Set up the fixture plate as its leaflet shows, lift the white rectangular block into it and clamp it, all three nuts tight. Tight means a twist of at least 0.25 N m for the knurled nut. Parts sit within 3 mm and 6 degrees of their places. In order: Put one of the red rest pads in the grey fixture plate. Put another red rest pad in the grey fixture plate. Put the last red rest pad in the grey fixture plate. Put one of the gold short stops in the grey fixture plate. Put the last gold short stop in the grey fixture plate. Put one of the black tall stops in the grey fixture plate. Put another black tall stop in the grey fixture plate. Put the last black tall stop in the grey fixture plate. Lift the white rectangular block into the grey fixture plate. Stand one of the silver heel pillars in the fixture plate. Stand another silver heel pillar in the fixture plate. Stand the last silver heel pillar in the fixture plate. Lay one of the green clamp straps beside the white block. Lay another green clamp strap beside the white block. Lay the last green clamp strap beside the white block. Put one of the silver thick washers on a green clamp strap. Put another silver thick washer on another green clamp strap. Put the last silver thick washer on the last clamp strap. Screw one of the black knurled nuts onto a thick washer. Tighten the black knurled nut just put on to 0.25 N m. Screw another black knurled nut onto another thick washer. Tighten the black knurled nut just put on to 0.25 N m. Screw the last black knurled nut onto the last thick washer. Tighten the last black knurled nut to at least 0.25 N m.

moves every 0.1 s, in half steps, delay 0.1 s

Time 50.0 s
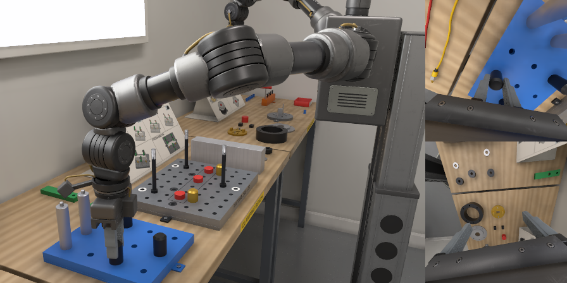C519 R522557646500600500403500524110e576475675 L454618419500600500507500600028e509522414

L513444530
L522458566
L535484596
L539496610
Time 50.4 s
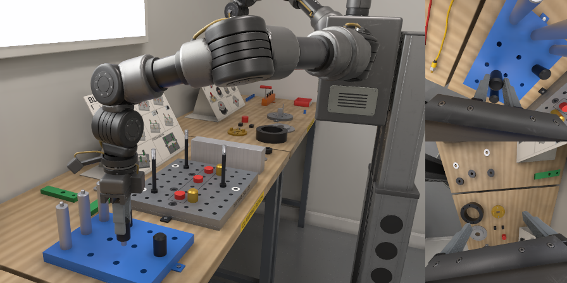C519 R522556646500600500403500524110e576475675 L458610429500600500507500600028e511518411

L539498612
L540500614e477494525
L541500612e470492534
L542498615e463494546
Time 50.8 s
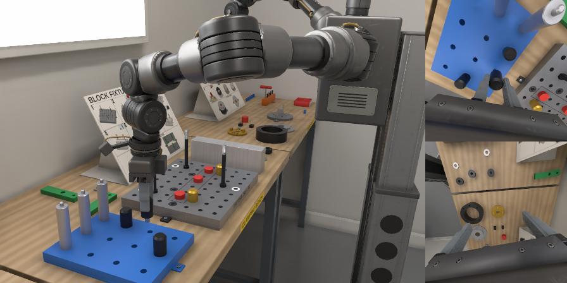C519 R522556646500600500403500524110e576475675 L466610453500600500507500600028e508518415

L541498612
L536498600
L530500584
L521504555
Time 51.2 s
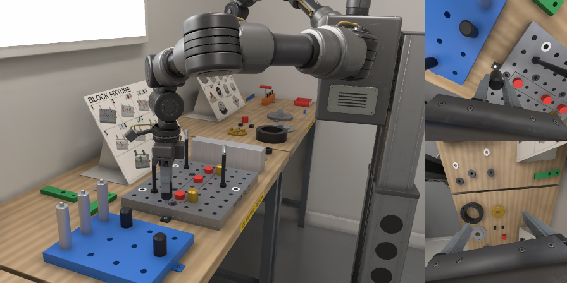C519 R522557647500600500403500524110e576474675 L474610476500600500507500600028e500517425

L513508530
L505506512
L501502502
hold
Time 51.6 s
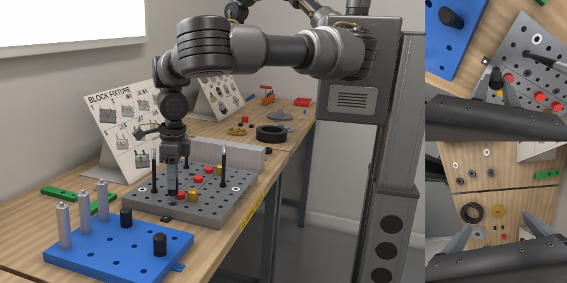C519 R522557646500600500403500524110e576474675 L476611482500600500507500600028e497518430

hold
L500506500
L500516500
L500522500
L500524500
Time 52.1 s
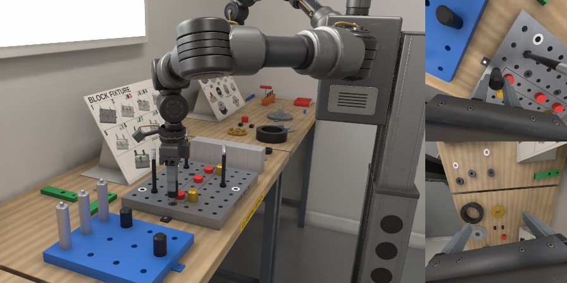C519 R522557647500600500403500524110e576474675 L476613482500600500507500600028e497519430

L500522500
L500516500
L502508501
hold
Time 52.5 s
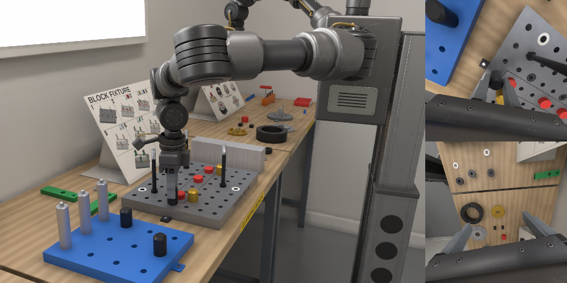C519 R522557646500600500403500524110e576474675 L476618482500600500507500600028e496522431

hold
L500500500
L500500500500500500515
L500500500500500500512
hold
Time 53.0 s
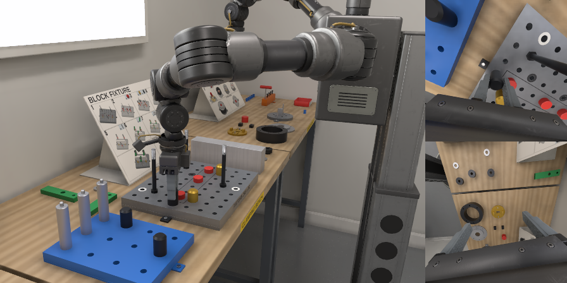C519 R522556647500600500403500524110e576474675 L476618482500600500507500600029e496523431

hold
hold
L500488500
L501474498
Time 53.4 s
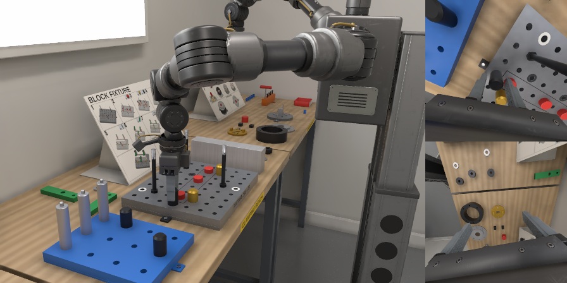C519 R522557647500600500403500524110e576474675 L476618482500600500507500600040e496523431

L499450498e505466497
L492434490e508444494
L465446462e514448485
L436472436500500500506e515474481
